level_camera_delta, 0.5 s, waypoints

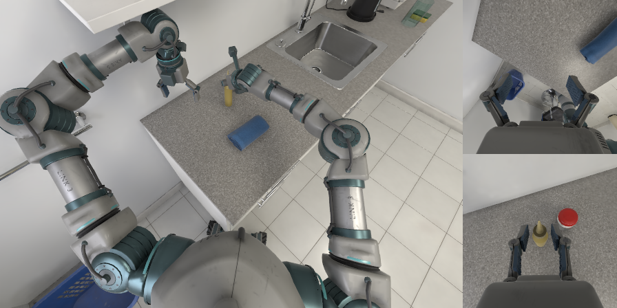R -11 540 624, -32 64 70, 90 -1 43, 42. L -166 468 460, 0 100 0, 98 0 -20, 96. Base. Head 12 62. Camera 1592, 0 89 46, 100 0 0

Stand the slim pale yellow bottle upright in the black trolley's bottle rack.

R500500500500500500474 L500500500500500500500
